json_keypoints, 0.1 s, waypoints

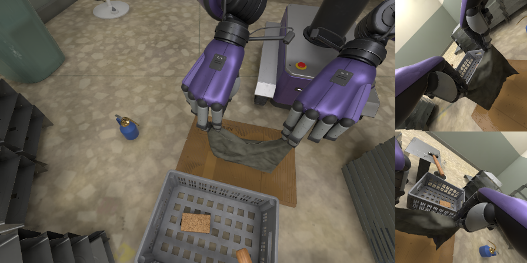R 717 -421 316, 8 1 -100, 96 -26 8, 0, tips 26 73 218, 42 86 219, 11 91 220, -18 76 98, -39 73 89. L 702 -174 316, 23 1 -97, -85 49 -19, 0, tips 27 -68 218, 41 -88 220, 11 -87 219, -18 -75 98, -39 -73 89. Camera 1058 -383 803, -51 -15 -85, -27 96 0
{"right": {"points": [707.1, -422.0, 435.9, 707.1, -418.5, 315.6, 726.4, -423.6, 317.1], "thumb": [25.8, 73.4, 217.9], "index": [41.7, 86.3, 218.5], "middle": [10.8, 91.1, 220.2], "ring": [-17.7, 76.1, 97.6], "little": [-38.7, 73.4, 88.8]}, "left": {"points": [673.9, -175.5, 433.0, 693.1, -168.9, 314.3, 710.0, -178.8, 318.2], "thumb": [26.5, -68.4, 218.0], "index": [41.3, -87.6, 219.5], "middle": [10.9, -86.9, 219.0], "ring": [-17.9, -75.0, 98.1], "little": [-38.9, -73.3, 89.1]}}

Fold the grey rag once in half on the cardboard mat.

{"right": {"points": [726.3, -441.9, 474.9, 725.8, -439.2, 354.5, 745.4, -443.7, 356.0], "thumb": [28.8, 100.4, 207.4], "index": [38.3, 77.4, 215.0], "middle": [9.6, 76.2, 212.2], "ring": [-18.0, 76.0, 96.5], "little": [-37.8, 73.3, 89.2]}, "left": {"points": [699.0, -191.5, 471.0, 722.7, -185.5, 353.1, 739.1, -195.9, 357.6], "thumb": [29.3, -95.5, 208.1], "index": [37.7, -75.1, 214.6], "middle": [9.2, -75.4, 212.7], "ring": [-18.1, -75.2, 97.5], "little": [-37.8, -72.7, 89.2]}}
